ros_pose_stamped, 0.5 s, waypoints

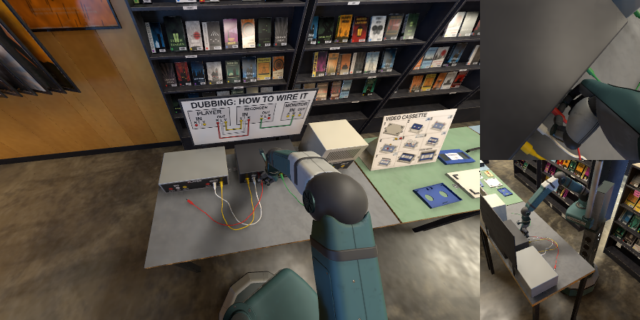R 297 531 28, -55 24 -80, 75 -29 -60, 1, tips 16 34 106, 19 56 108, 7 45 63. Base. Head 57 51. Camera -19 236 750, 34 52 -78, 84 -54 0
pose: {position: {x: 0.2972, y: 0.5307, z: 0.0277}, orientation: {x: -0.784, y: -0.535, z: 0.169, w: 0.268}}
gripper: {position: 0.0009}
thumb: {thumb_x: 0.0164, thumb_y: 0.0343, thumb_z: 0.1063}
index: {index_x: 0.0189, index_y: 0.0557, index_z: 0.1081}
middle: {middle_x: 0.0068, middle_y: 0.0447, middle_z: 0.0632}
base: {forward: 0.0000, left: 0.0000, turn_left: 0.000}
head: {pan: 0.998, tilt: 0.899}

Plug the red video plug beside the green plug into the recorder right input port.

pose: {position: {x: 0.2992, y: 0.5340, z: 0.0285}, orientation: {x: -0.784, y: -0.534, z: 0.168, w: 0.268}}
gripper: {position: 0.0001}
thumb: {thumb_x: 0.0179, thumb_y: 0.0393, thumb_z: 0.1041}
index: {index_x: 0.0194, index_y: 0.0504, index_z: 0.1054}
middle: {middle_x: 0.0068, middle_y: 0.0447, middle_z: 0.0636}
base: {forward: -0.0009, left: 0.0000, turn_left: 0.001}
